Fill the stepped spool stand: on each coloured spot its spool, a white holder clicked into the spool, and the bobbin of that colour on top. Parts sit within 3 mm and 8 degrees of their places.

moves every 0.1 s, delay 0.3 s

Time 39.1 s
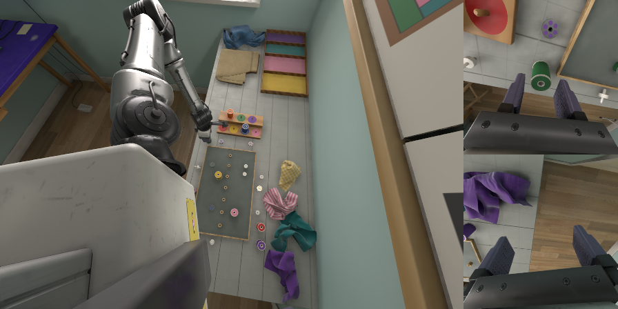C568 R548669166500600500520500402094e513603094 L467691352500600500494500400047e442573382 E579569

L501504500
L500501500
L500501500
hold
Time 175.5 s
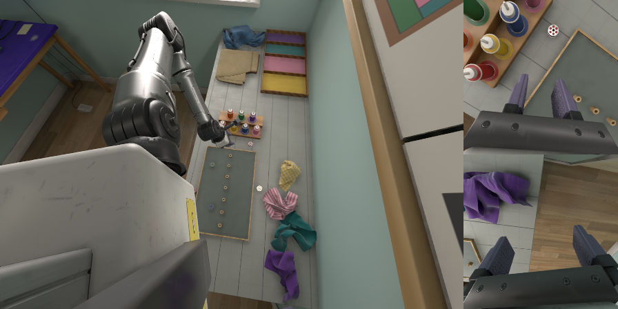C568 R550670166500600500521500402094e516603095 L495679337539591518526508404039e446583381 E579569

L472516469496511516500
L475520472495510515500e511525494
L479522478496509513500
L488519487497507510500
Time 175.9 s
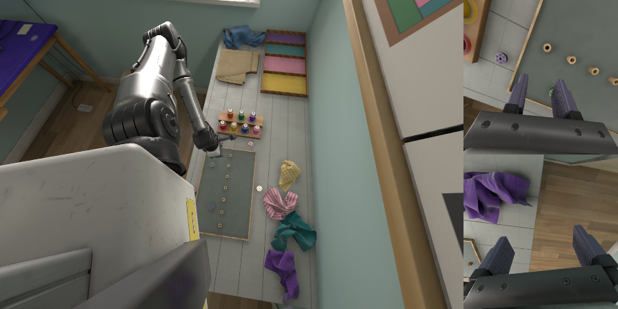C568 R550670166500600500521500402094e516603095 L482684323518598507508505400039e447591379 E579569

L494514494498504507500
L498507499
hold
L500500500
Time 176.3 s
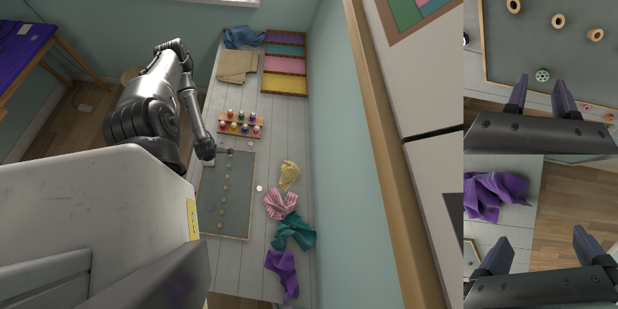C568 R550670166500600500521500402094e516603095 L475693315501600500495500400039e451599377 E579569

hold
L501501500
L501507500
L501513500
L500515499
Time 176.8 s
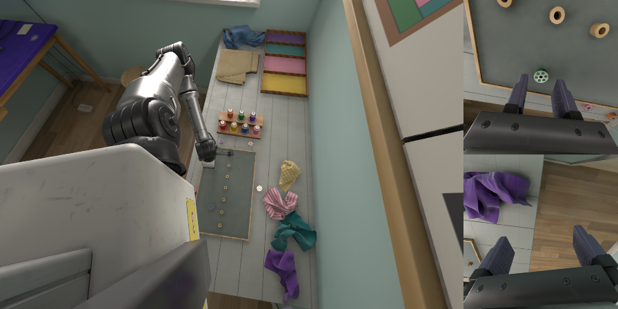C568 R550670166500600500521500402094e516603095 L475693315500600500495500400039e451599377 E579569

L500514499500501500477
L500511500
L500508500
hold
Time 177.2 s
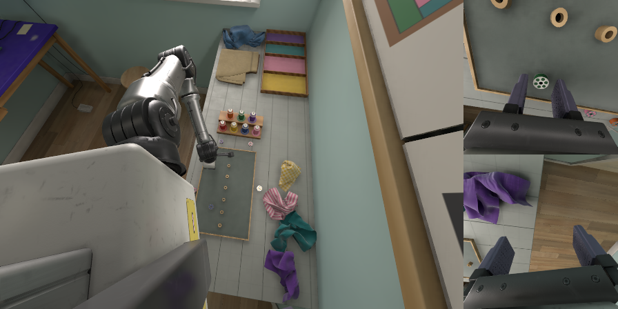C568 R550670166500600500521500402094e516603095 L475698315500600500495500400039e452603376 E579569

L500501500
hold
hold
hold
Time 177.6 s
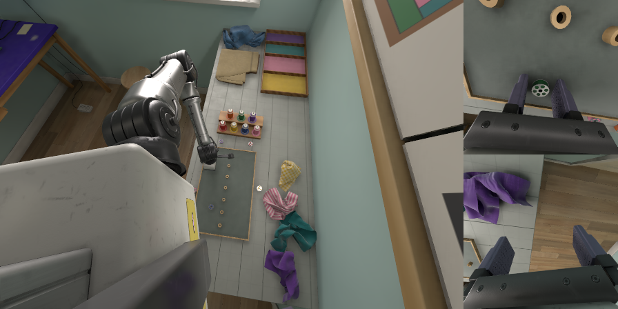C568 R550670166500600500521500402094e516603095 L475701315500600500494500400039e453604375 E579569

hold
hold
L500494500
L500486501
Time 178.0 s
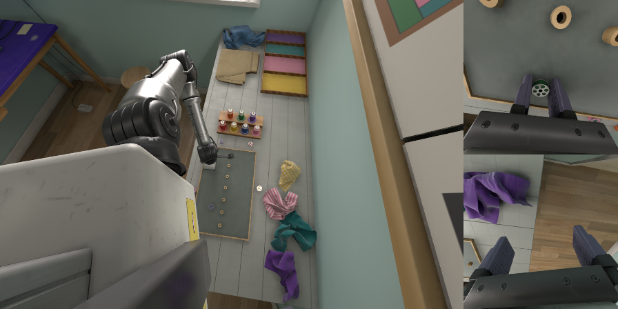C568 R550670166500600500521500402094e516603095 L475701315500600500494500400024e453604375 E579569

L502476504500500500490
L504471507
L505476508
L504485507
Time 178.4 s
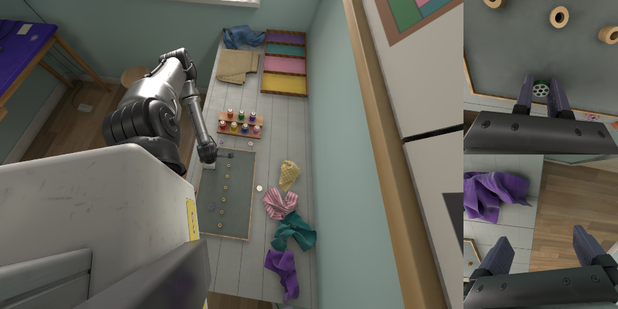C568 R550670166500600500521500402094e516603095 L475697315500600500494500400024e452600377 E579569

L503493504
hold
hold
hold
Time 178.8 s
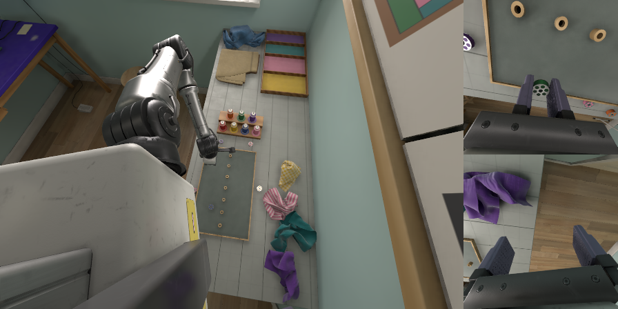C568 R550670166500600500521500402094e516603095 L477688318500600500494500400024e450594379 E579569

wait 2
L502493504
L505485510
L513479524
L521477537
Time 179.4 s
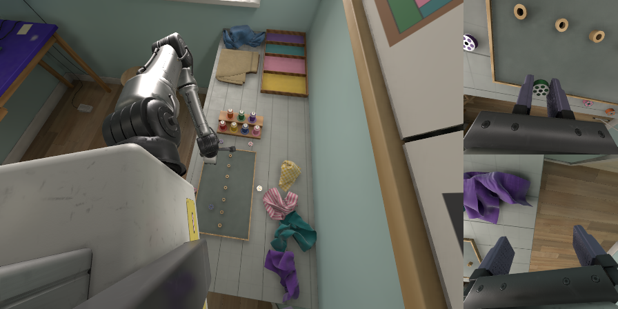C568 R550670166500600500521500402094e516603095 L477687319500600500494500400024e450593379 E579569

L527479545
L528482548
L528485549
L528486550
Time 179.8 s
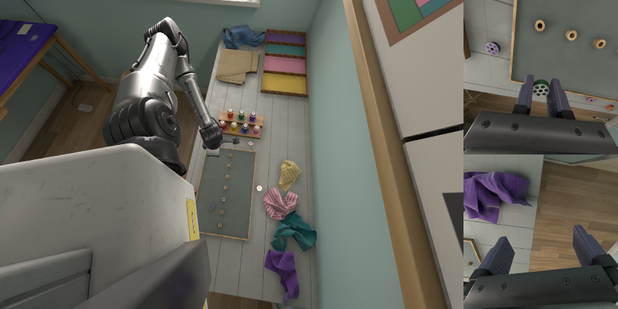C568 R550670166500600500521500402094e516603095 L483679330500600500494500400024e447579382 E579569

L528488550
L529490549
L529492550
L529494549
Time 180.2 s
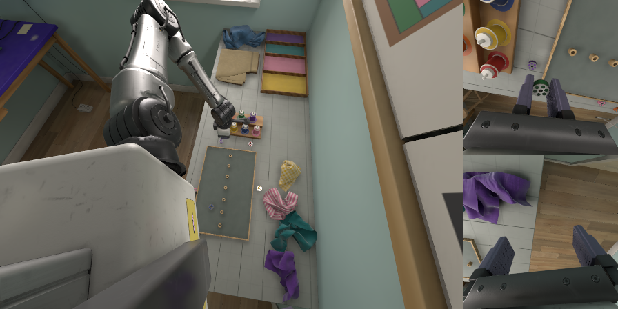C568 R550670166500600500521500402094e516603095 L495673351500600500494500400024e444570382 E579569

L528496548
L525500543
L517504531
L510507518
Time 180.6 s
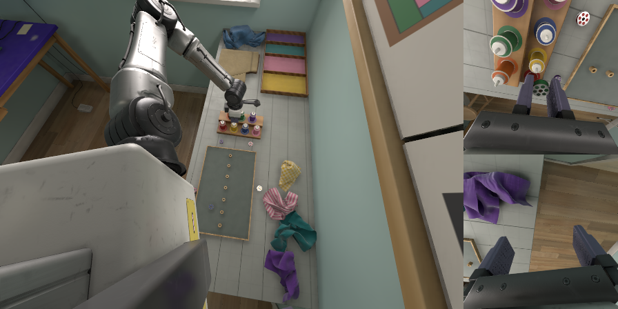C568 R550670166500600500521500402094e516603095 L507670372500600499494499400024e446571382 E579569

L504506508
hold
hold
hold
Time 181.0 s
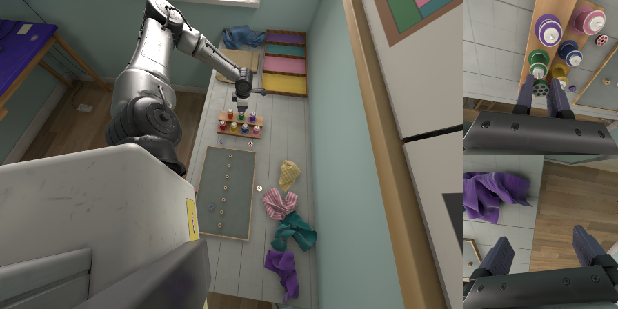C568 R550670166500600500521500402094e516603095 L514671384500600500494500400024e449575382 E579569

L500504499
L500508499
L500510499
L499510500500500500515
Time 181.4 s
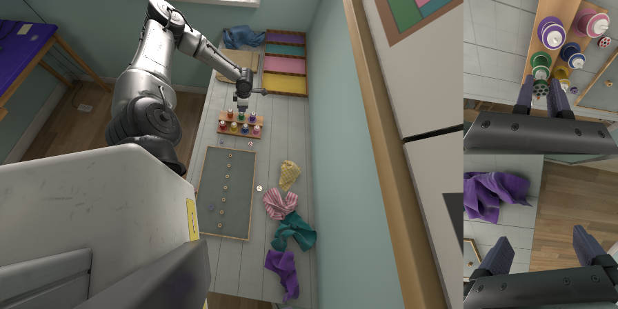C568 R550670166500600500521500402094e516603095 L514672384500600500494500400024e450575382 E579569

L499509500
L500508500
L501505500
L500502500
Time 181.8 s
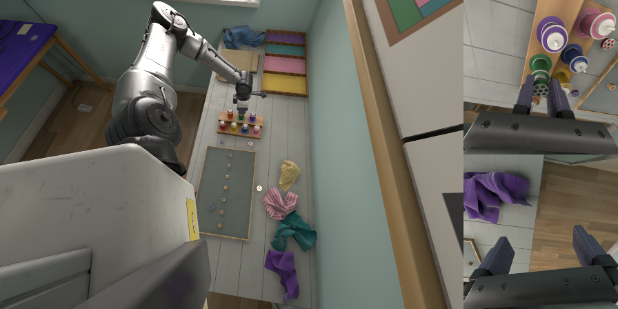C568 R550670166500600500521500402094e516603095 L514676384500600500494500400024e451578382 E579569

hold
hold
hold
hold
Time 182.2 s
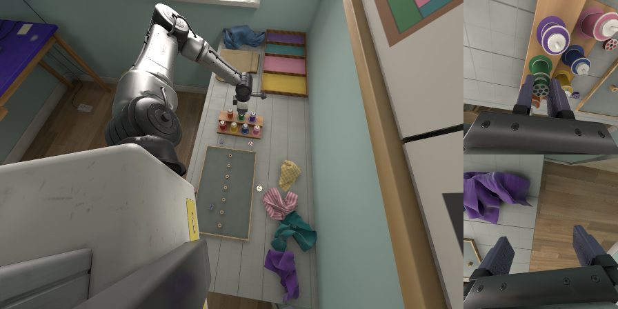C568 R550670166500600500521500402094e516603095 L514678384500600500494500400029e451578382 E579569

L501493500
L501485498
L504481490
L507483479
